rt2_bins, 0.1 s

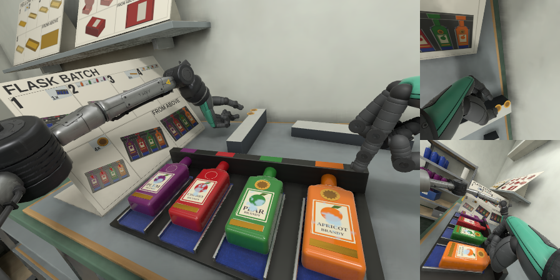R 490 -5 119, -5 57 -82, 28 80 54, 0, tips 21 44 80, 17 48 125, 6 44 75, -10 40 67, -22 39 60. L 800 268 73, 63 -71 -30, -13 -48 87, 10, tips 15 -29 124, 15 -64 125, 6 -44 75, -10 -40 66, -22 -39 60. Base. Head 29 7. Camera 247 44 269, 77 47 -42, 45 -88 -17

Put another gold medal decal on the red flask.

0 128 128 128 128 128 128 255 128 128 128 128 128 128 128 128 128 128 128 128 128 128 128 129 128 128 127 128 128 228 128 128 128 128 128 128 128 128 128 128 128 128 128 128 128 128 128 128 128 128
